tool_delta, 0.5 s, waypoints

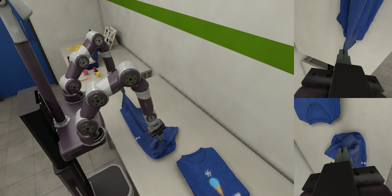R 42 849 673, 27 96 8, -83 27 -49, 4. L -240 846 1157, 20 96 20, -83 28 -48, 3. Base. Camera 1034, -3 63 78, 100 5 0

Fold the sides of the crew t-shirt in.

R497468560494498500496 L504472570493502500502 B500500500
